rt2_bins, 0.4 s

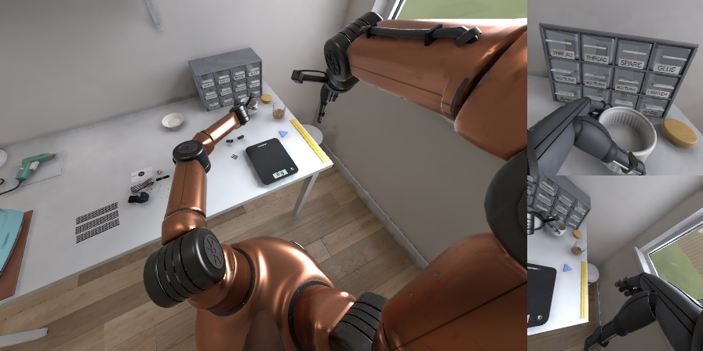R 500 11 330, 0 0 -100, 100 0 0, 81, tips 13 -10 103, 18 89 104, 3 90 105, -11 90 102. L 775 377 56, 79 -26 -56, -31 -95 0, 81, tips 12 10 103, 17 -88 104, 3 -85 105, -10 -83 102. Camera 46 24 652, 50 18 -85, 34 -94 0

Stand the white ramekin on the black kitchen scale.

0 128 128 128 128 128 128 0 128 128 128 128 128 128 128 128 128 128 128 128 128 128 132 130 127 128 36 128 128 128 128 128 128 128 128 128 128 128 128
